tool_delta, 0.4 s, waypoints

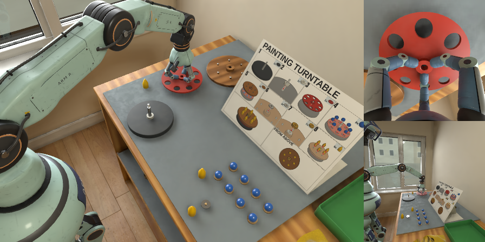R -7 806 921, 0 100 0, -65 0 76, 25, tips 0 -21 132, 18 10 132, -18 10 132. Base. Camera 844, -1 76 65, 100 1 0

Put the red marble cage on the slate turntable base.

R534487465500500499485t500508495i488493492m512493493 B500500500
